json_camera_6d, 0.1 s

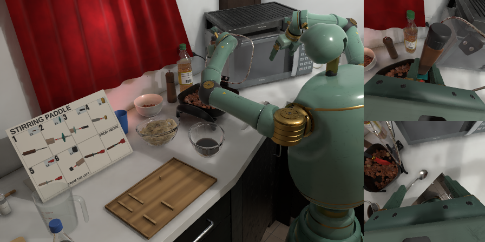R 452 -298 1620, -14 53 84, 91 -26 32, 98. L 154 -313 1697, -15 6 99, 97 -18 16, 26. Base. Camera 1801, -8 -86 -51
{"right": {"position": [0.452, -0.298, 1.620], "rotation": [-0.387, -0.807, 0.447, 0.911, -0.261, 0.318], "gripper": 0.098}, "left": {"position": [0.154, -0.313, 1.697], "rotation": [-0.184, -0.982, 0.029, 0.972, -0.178, 0.155], "gripper": 0.026}, "base": [0.000, 0.000, 0.000]}

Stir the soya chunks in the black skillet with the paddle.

{"right": {"position": [0.453, -0.298, 1.620], "rotation": [-0.387, -0.807, 0.446, 0.911, -0.261, 0.318], "gripper": 0.098}, "left": {"position": [0.169, -0.305, 1.681], "rotation": [-0.233, -0.972, 0.029, 0.947, -0.220, 0.236], "gripper": 0.000}, "base": [0.000, 0.000, 0.000]}
